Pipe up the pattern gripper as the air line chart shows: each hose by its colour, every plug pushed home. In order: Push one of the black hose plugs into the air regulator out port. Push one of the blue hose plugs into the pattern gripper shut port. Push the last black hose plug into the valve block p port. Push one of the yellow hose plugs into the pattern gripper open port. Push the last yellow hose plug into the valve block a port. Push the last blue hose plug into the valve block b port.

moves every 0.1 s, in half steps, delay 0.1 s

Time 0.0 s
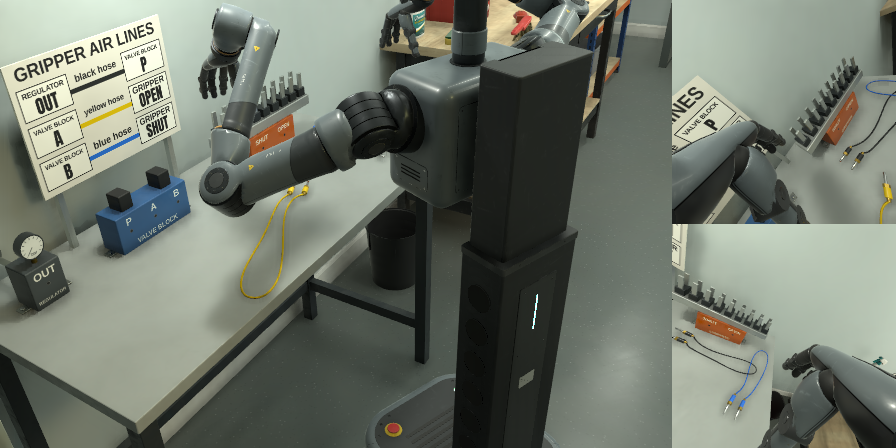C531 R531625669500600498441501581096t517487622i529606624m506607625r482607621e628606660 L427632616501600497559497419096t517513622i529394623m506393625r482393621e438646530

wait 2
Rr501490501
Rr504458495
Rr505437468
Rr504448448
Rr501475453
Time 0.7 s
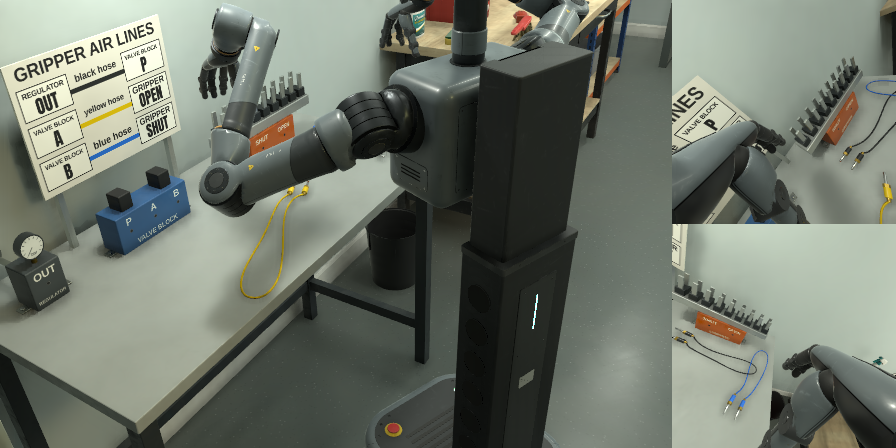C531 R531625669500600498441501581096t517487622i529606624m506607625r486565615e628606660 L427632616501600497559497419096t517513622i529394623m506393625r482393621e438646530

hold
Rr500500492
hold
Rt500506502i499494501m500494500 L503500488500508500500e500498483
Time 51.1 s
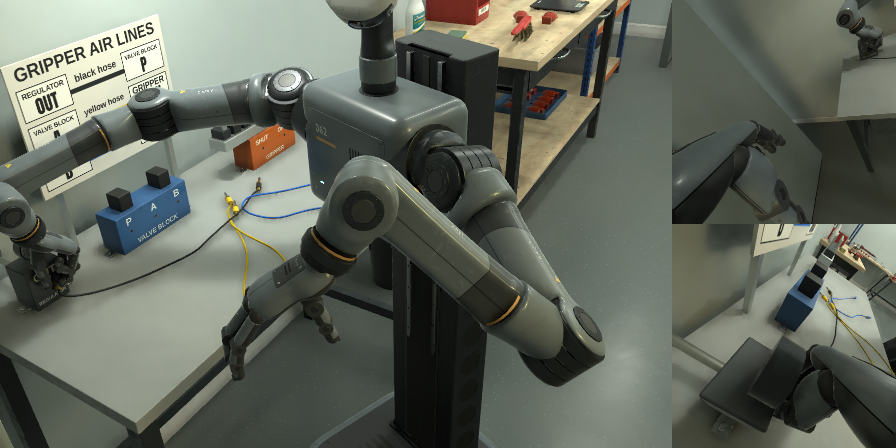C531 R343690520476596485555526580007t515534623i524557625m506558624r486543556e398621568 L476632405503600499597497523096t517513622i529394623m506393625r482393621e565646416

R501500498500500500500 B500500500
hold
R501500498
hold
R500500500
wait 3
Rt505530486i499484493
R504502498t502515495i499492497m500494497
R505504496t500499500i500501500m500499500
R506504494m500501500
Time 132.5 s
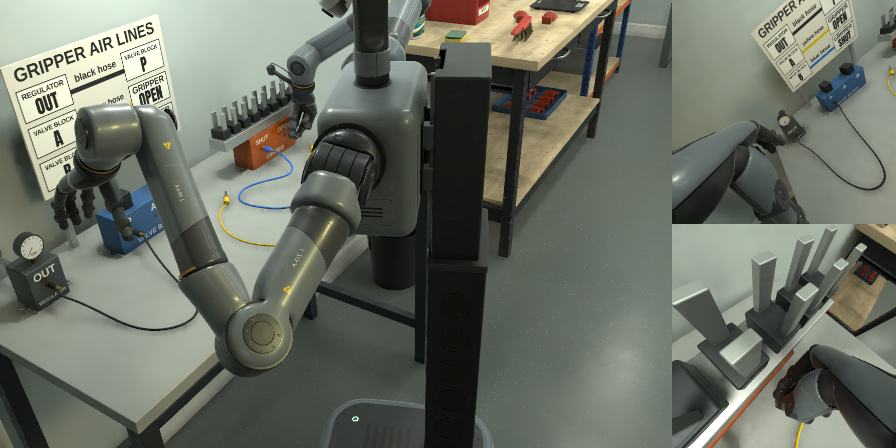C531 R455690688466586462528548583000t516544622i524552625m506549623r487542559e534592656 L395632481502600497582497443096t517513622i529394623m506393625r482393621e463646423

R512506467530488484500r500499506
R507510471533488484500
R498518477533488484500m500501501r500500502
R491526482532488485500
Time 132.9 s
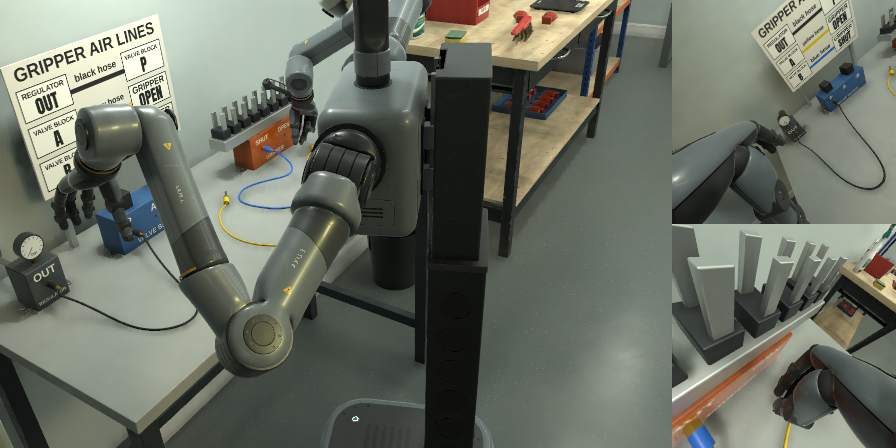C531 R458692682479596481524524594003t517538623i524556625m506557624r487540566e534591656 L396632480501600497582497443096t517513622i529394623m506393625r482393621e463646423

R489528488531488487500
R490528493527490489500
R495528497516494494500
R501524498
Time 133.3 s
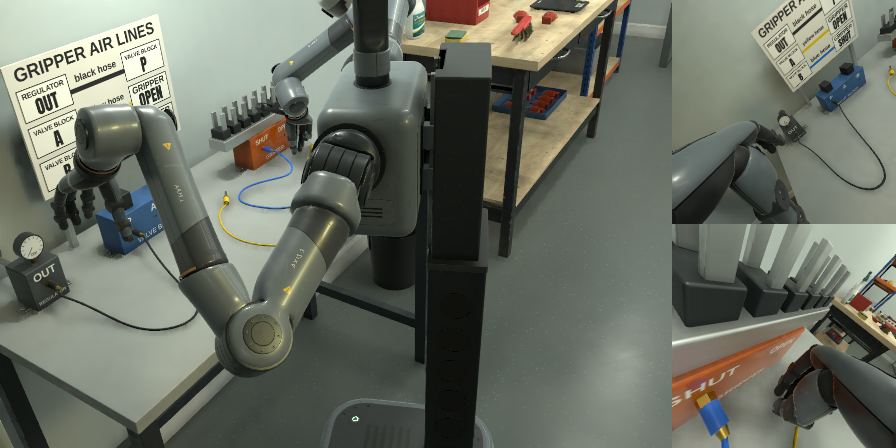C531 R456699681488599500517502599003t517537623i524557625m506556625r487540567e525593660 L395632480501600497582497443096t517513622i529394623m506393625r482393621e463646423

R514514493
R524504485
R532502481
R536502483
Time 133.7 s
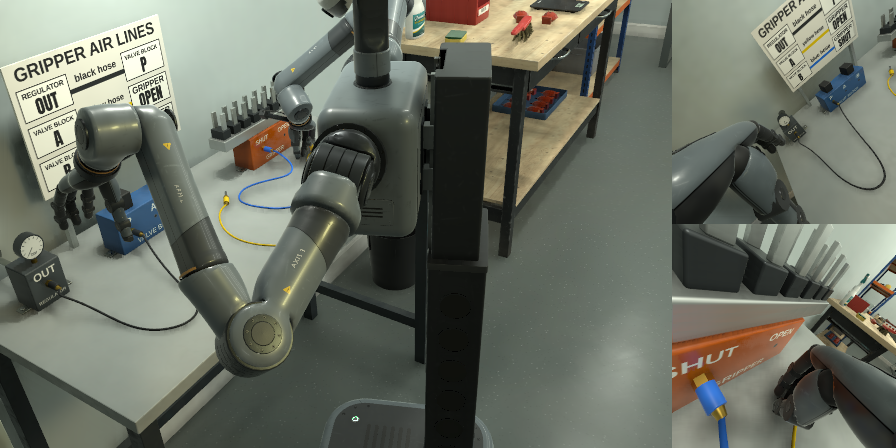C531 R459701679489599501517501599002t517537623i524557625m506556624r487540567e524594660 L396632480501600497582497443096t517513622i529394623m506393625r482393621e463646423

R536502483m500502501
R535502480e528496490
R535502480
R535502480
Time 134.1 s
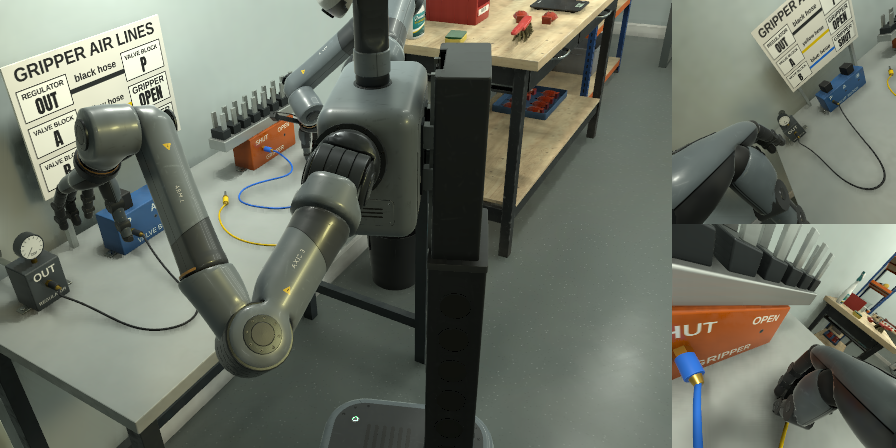C531 R467701675489599501517501599003t517537623i524557625m506556624r487540567e529592658 L395632480502600497582497443096t517513622i529394623m506393625r482393621e463646423

R537502481
R535502480m500502501
R537502481
R537502481
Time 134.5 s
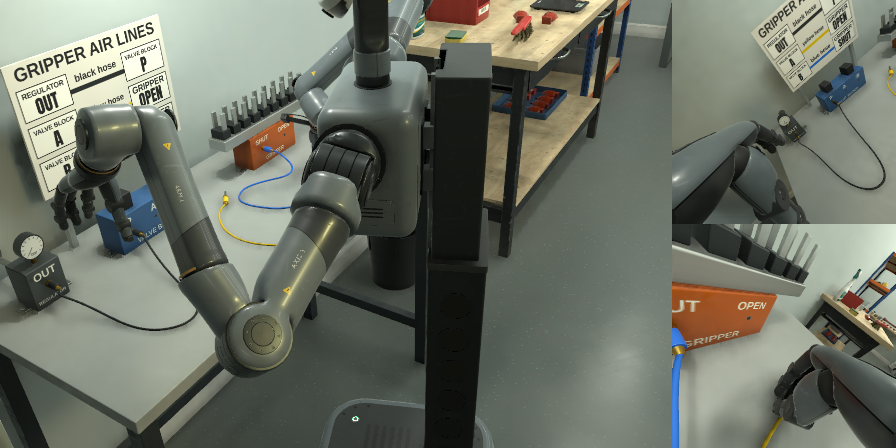C531 R474701671489599501517501599003t517537623i524557625m506557624r487540567e535590655 L396632480502600497582497443096t517513622i529394623m506393625r482393621e463646423

R534502482
R530500484
R518482491
R507462497e541488472
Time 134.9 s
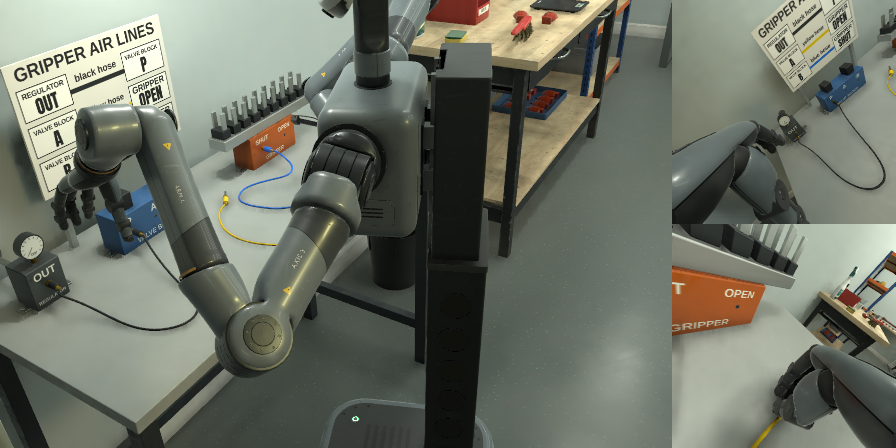C531 R481700667489599501517501599003t517537623i524557625m506558625r487540567e539588652 L396632480501600497582497443096t517513622i529394623m506393625r482393621e463646423

R501452498m500499500e545490470
R501454498
R500472500m500499499
hold
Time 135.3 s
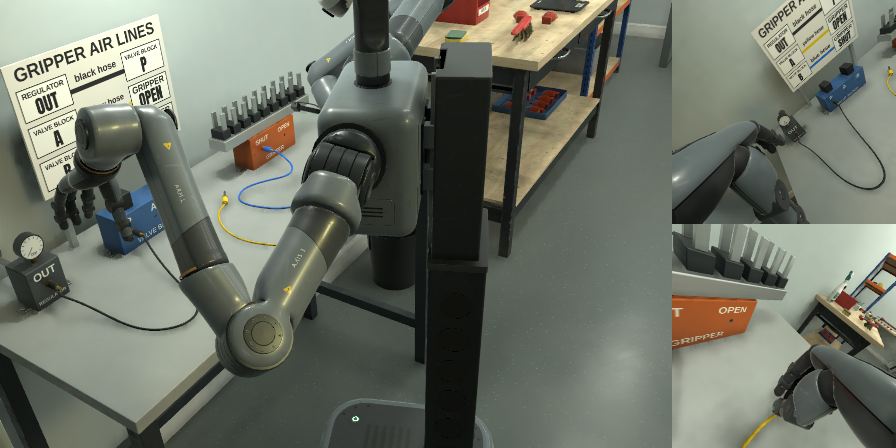C531 R481691667489599501517501599003t517537623i524557625m506557625r487540567e548586646 L396632480501600497582497443096t517513622i529394623m506393625r482393621e463646423

R499500502
hold
hold
hold
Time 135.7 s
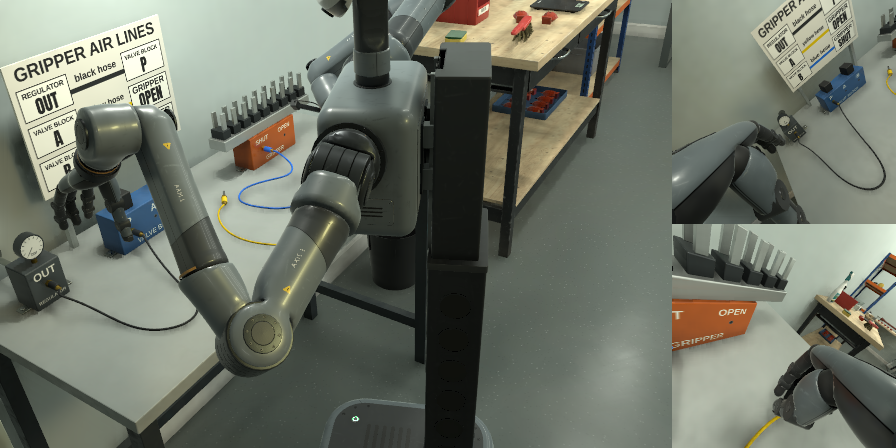C531 R481691667489599501517501599003t517537623i524557625m506557624r487540567e548585645 L395632481502600497582497443096t517513622i529394623m506393625r482393621e463646423

hold
hold
hold
hold
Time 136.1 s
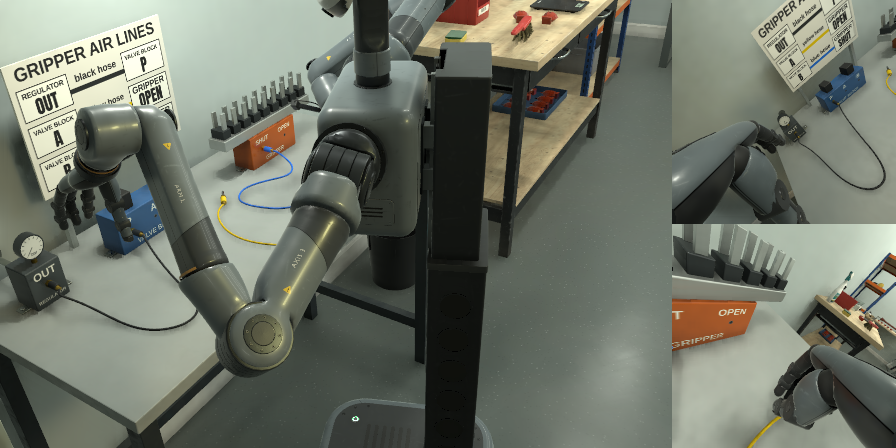C531 R481691667489599501517501599003t517537623i524557625m506557624r487540567e548585645 L395632480501600497582497443096t517513622i529394623m506393625r482393621e463646423

hold
hold
hold
hold
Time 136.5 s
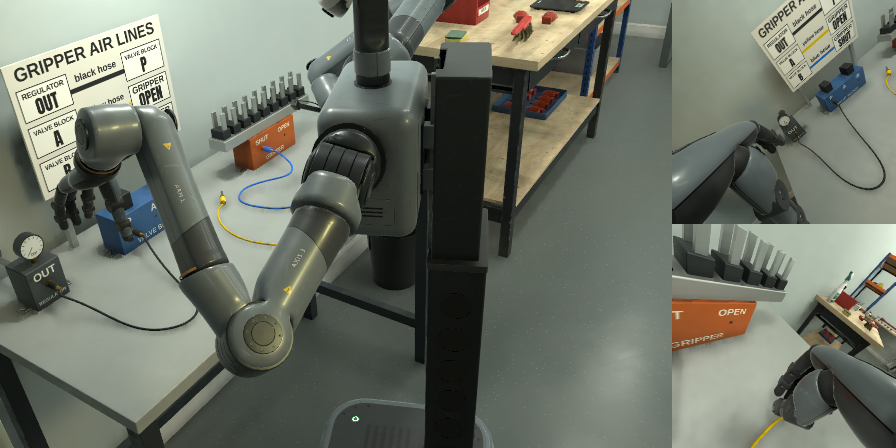C531 R481691667489599501517501599003t517537623i524557625m506557624r487540567e548585645 L396632480501600497582497443096t517513622i529394623m506393625r482393621e463646423

hold
hold
hold
hold
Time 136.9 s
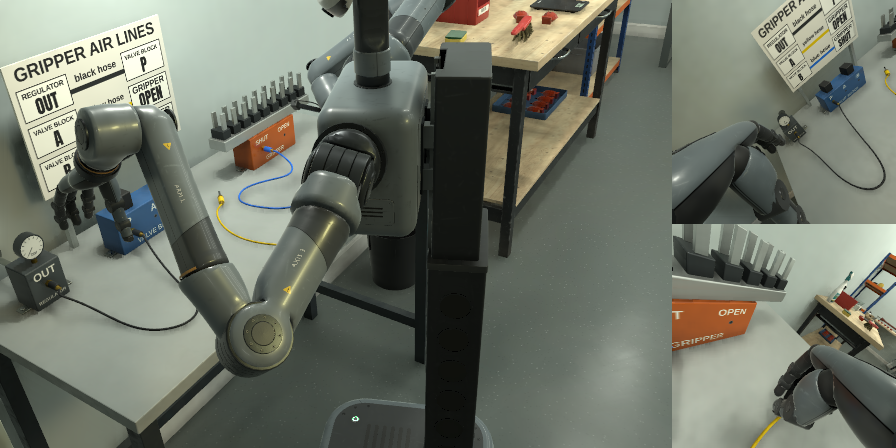C531 R481691667489599501517501599003t517537623i524557625m506557624r487540567e548585645 L396632480501600497582497443096t517513622i529394623m506393625r482393621e463646423

hold
hold
hold
hold
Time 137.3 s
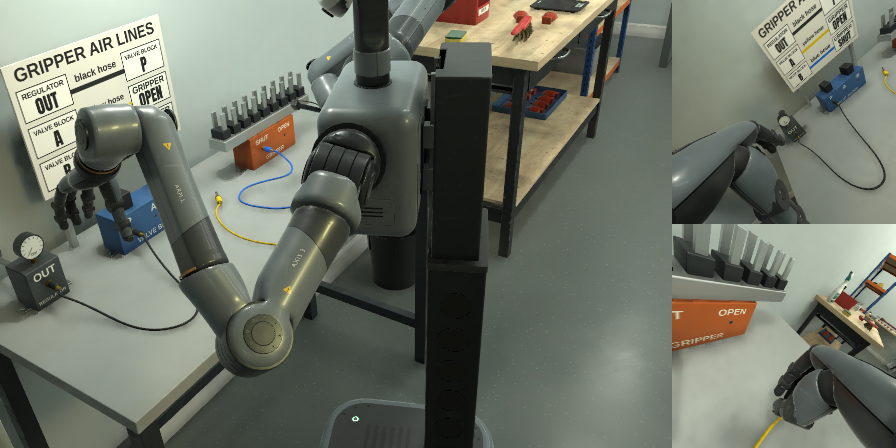C531 R481691667489599501517501599003t517537623i524557625m506557624r487540567e548585645 L396632480501600497582497443096t517513622i529394623m506393625r482393621e463646423

hold
hold
hold
hold
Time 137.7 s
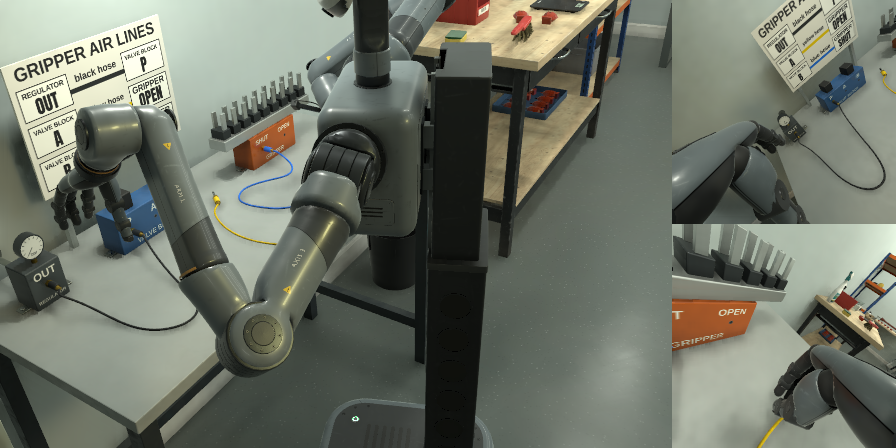C531 R481691667489599501517501599003t517537623i524557625m506557624r487540567e548585645 L396632480501600497582497443096t517513622i529394623m506393625r482393621e463646423

hold
hold
hold
hold
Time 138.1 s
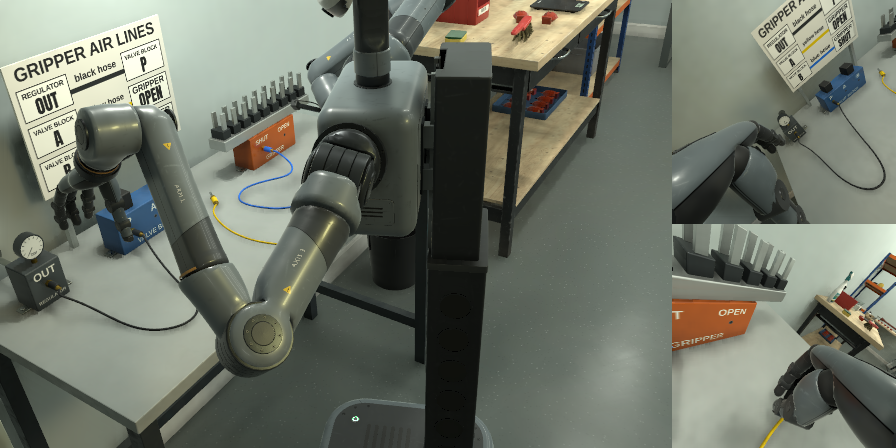C531 R481691667489599501517501599003t517537623i524557625m506557624r487540567e548585645 L396632480501600497582497443096t517513622i529394623m506393625r482393621e463646423

hold
hold
hold
hold
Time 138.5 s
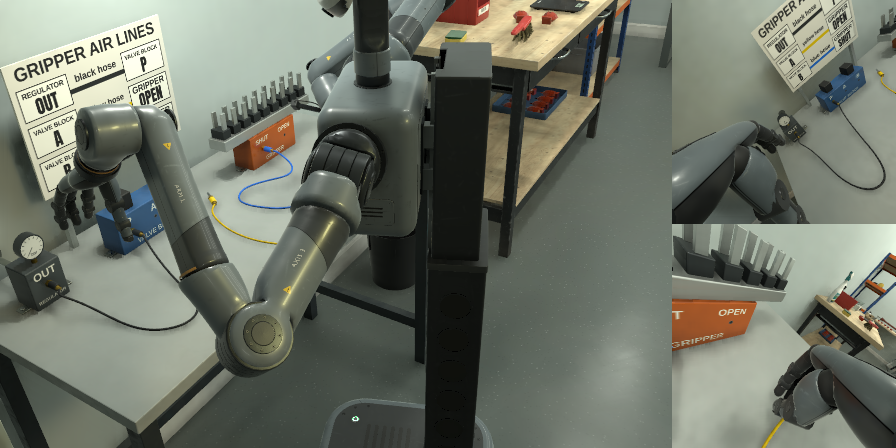C531 R481691667489599501517501599003t517537623i524557625m506557624r487540567e548585645 L396632480501600497582497443096t517513622i529394623m506393625r482393621e463646423

hold
hold
R500492500500516500500t500497500i500503500m500503500
R500484500500534500500t500491500i501508500m500508500
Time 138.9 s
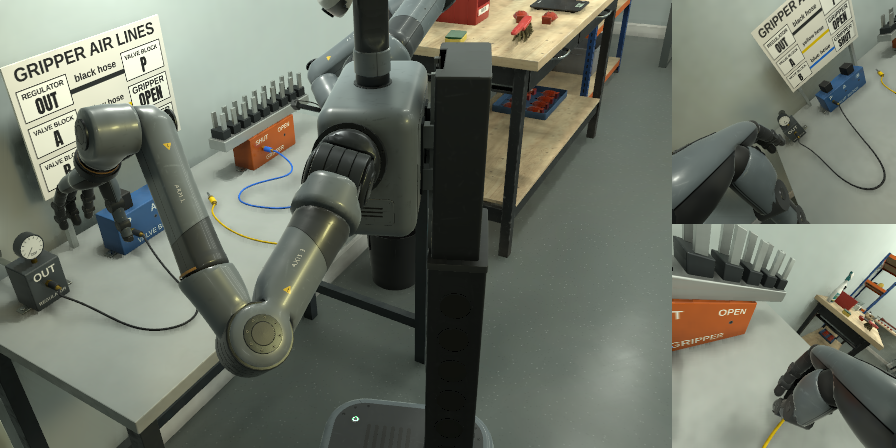C531 R481690667489599501518501598003t517537623i524557625m506557624r487540567e548585645 L396632480501600497582497443096t517513622i529394623m506393625r482393621e463646423

R498480499500548500500t500489500i501511500m500510500
R500478500500556500500
R503474502500560500500
R506474502498560499500e478516519
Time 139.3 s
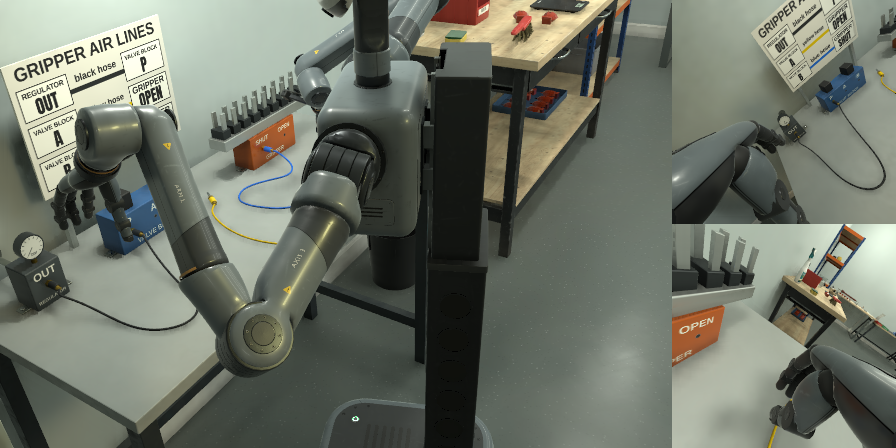C531 R481686667489599505553501585024t517527623i525567625m506567624r487540567e544587649 L395632480501600497582497443096t517513622i529394623m506393625r482393621e463646423

R511478502498560499500m500501500e482516517
R516482506500560500500
R520488509500560500500
R522492510500560500500
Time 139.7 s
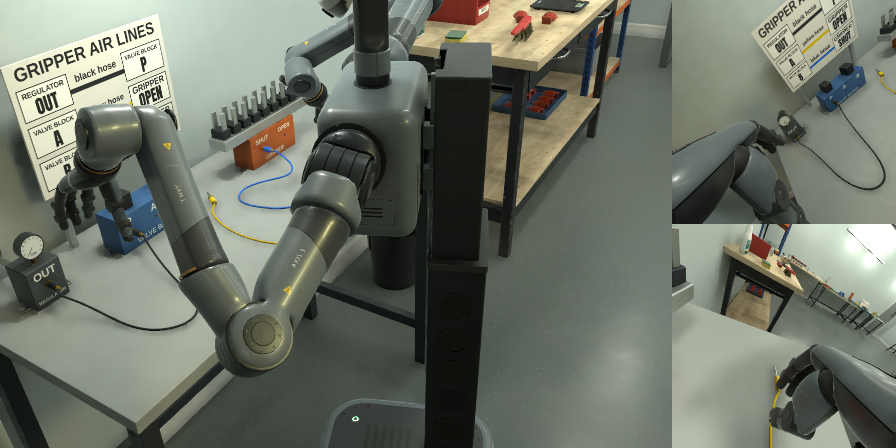C531 R484681668493599509588502548026t517526623i525568625m506568624r487540567e539590653 L396632480501600497582497443096t517513622i529394623m506393625r482393621e463646423

R523498508498560499500
R523502508498560499500
R522504510500560500500
R522506510500560500500e498508503
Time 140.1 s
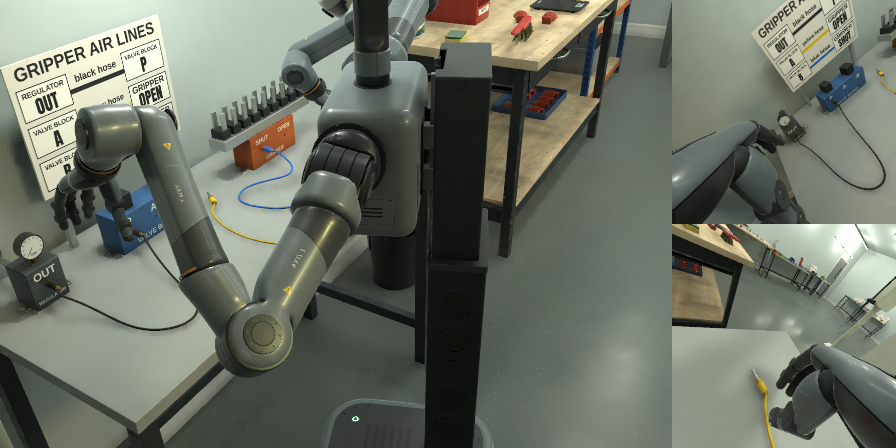C531 R488681670497599511600502510026t517526623i525568625m506568624r487540567e538590654 L396632480501600497582497443096t517513622i529394623m506393625r482393621e463646423

R523508508500560500500e501508503
R522512510500560500500e498506503
R520516509500554500500
R517520507500544500500
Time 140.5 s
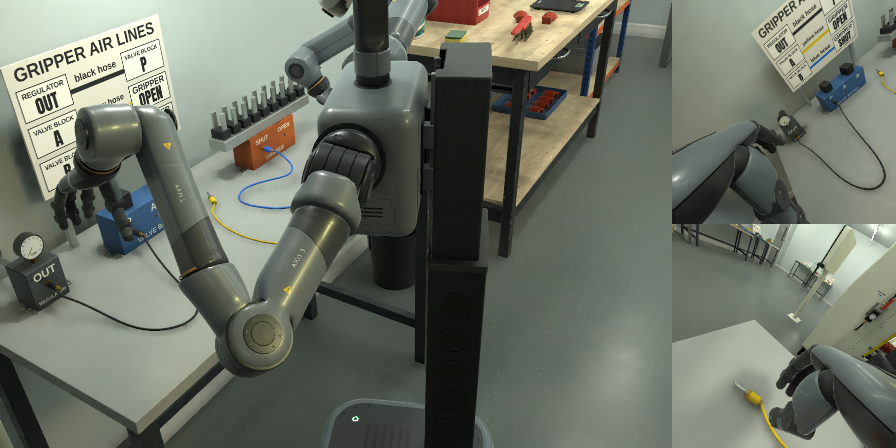C531 R493683672503599511594501465026t517526623i525568625m506568624r487540567e537591655 L396632480501600497582497443096t517513622i529394623m506393625r482393621e463646423

R514532505500526500500
R509540504
R504528501
R502510501500500500500
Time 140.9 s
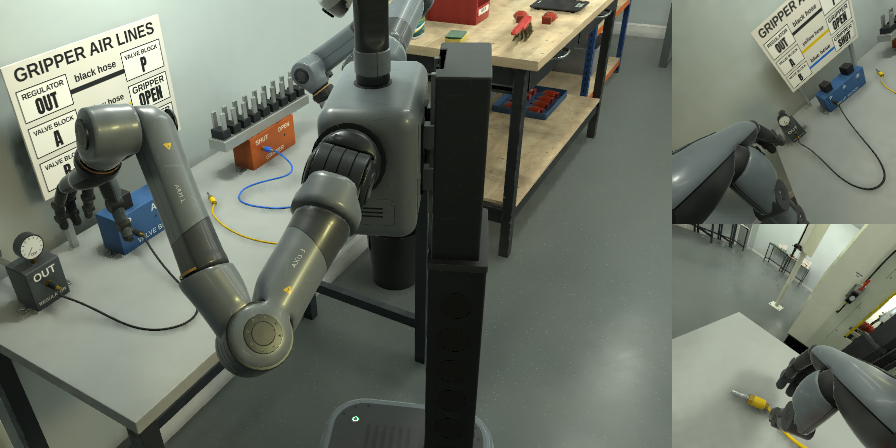C531 R495690673505599510587501450026t517526623i525568625m506568624r487540567e535592656 L396632480501600497582497443096t517513622i529394623m506393625r482393621e463646423

hold
hold
R504508505500492500500
R509518511500482500500
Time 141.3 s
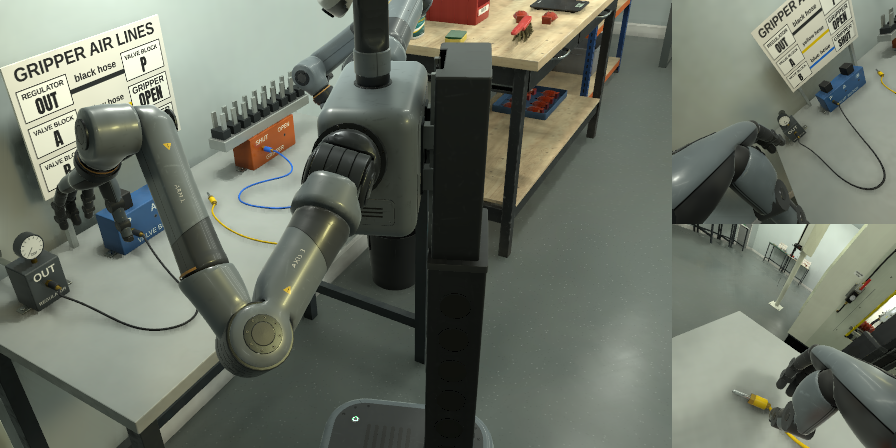C531 R495691674504599511587501451026t517526623i525568625m506568624r487540567e534592656 L396632480501600497582497443096t517513622i529394623m506393625r482393621e463646423

R512524515499478502500
R512528515499478502500
R509530511500486500500
R506532506
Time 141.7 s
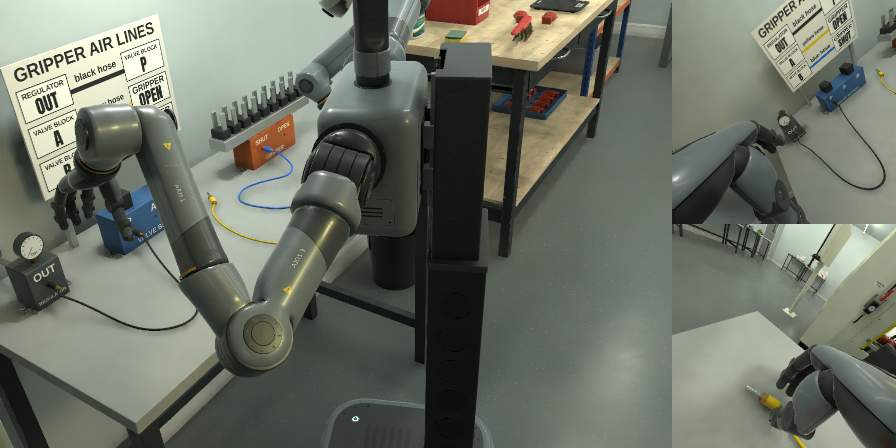C531 R498696676502599510593502464026t517526623i525568625m506568624r487540567e533592657 L396632480501600497582497443096t517513622i529394623m506393625r482393621e463646423

R502526504
R502518501
R500508500
hold
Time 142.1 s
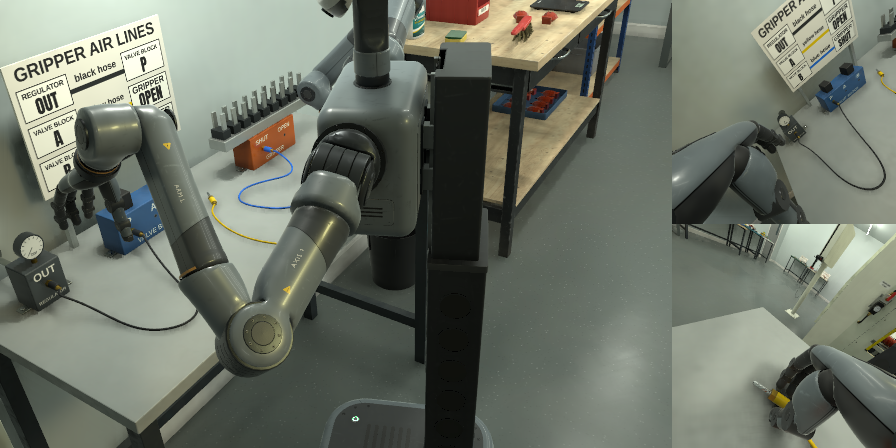C531 R498701677503599511594501465025t517526623i525568625m506567624r487540567e530593658 L395632481501600497582497443096t517513622i529394623m506393625r482393621e463646423

hold
Rm500501501
Rt500502500i500497500m500499501
Rt500504500i500495500m500497501
hold
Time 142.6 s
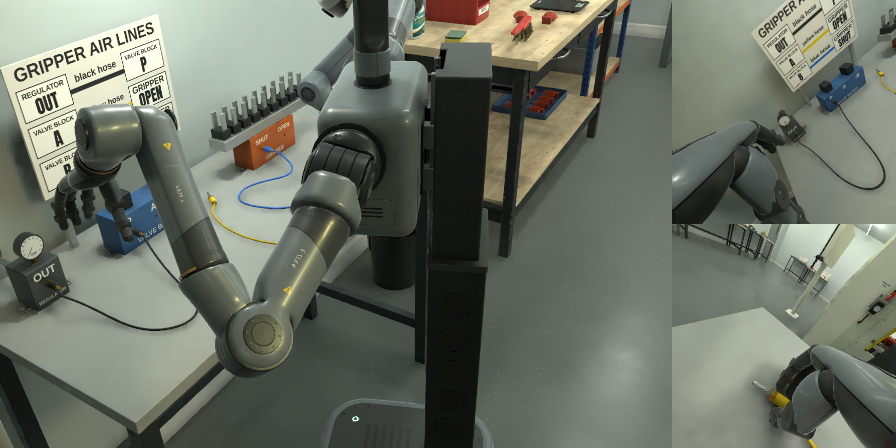C531 R498701677503599511594501465024t517527623i525567625m506567624r487540567e530593658 L396632480501600497582497443096t517513622i529394623m506393625r482393621e463646423

Rt500504500i500495500m500496500
Rt500503500i500495500m500496500
Rt500503500i500495500m500496500
Rt500503501i499494500m500496501
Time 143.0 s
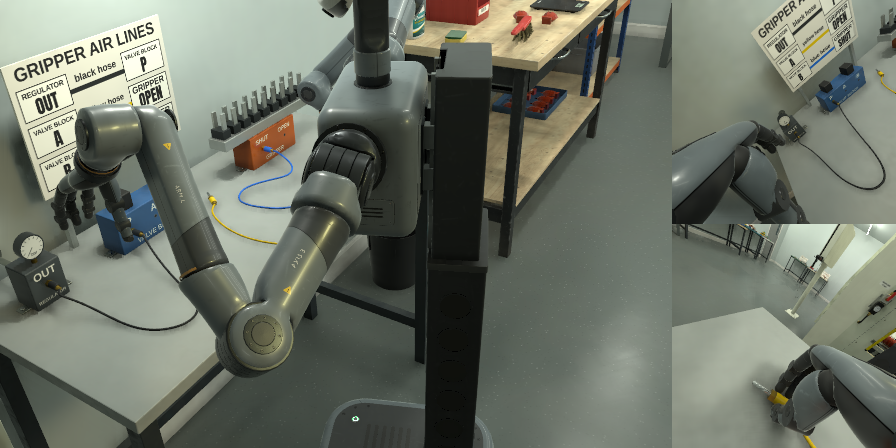C531 R498701677503599510594501465014t517531623i525561625m506562624r487540567e530593658 L396632480501600497582497443096t517513622i529394623m506393625r482393621e463646423

Rt500499500i500499500m500496501
Rm500496501
Rt500508498i500495498m500499499
Rt501515496i499492497m500498498r500500497
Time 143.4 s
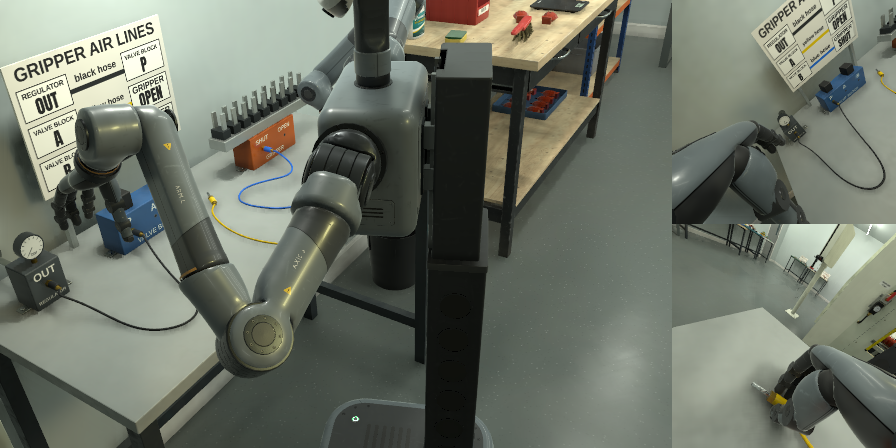C531 R498701677503599511594501465013t517530624i525559625m506559625r487540567e530593658 L396632480501600497582497443096t517513622i529394623m506393625r482393621e463646423

Rt502520494i499490497m500496497
Rm500494497r500500497
Rt502517495i499490497r500500497
Rt502516495r500500497
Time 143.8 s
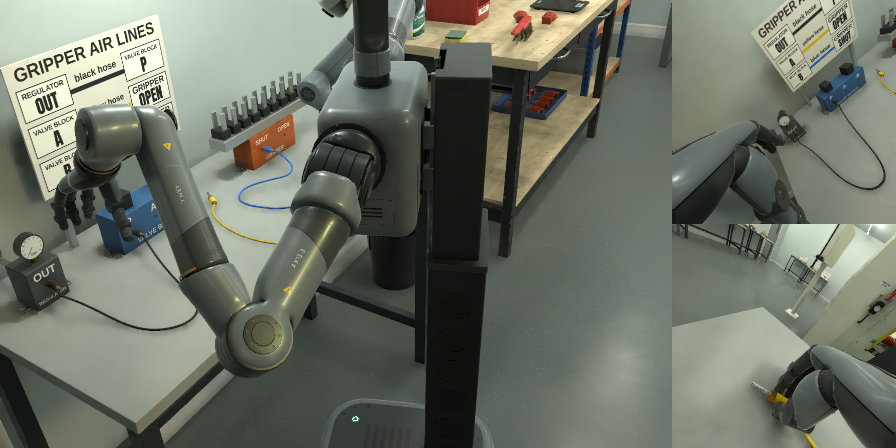C531 R498701677502599511594501465010t517533623i525559625m506560624r487540563e530593658 L396632480501600497582497443096t517513622i529394623m506393625r482393621e463646423

Rr500500497
hold
Ri499489496r500500497
R500496500
R500488500
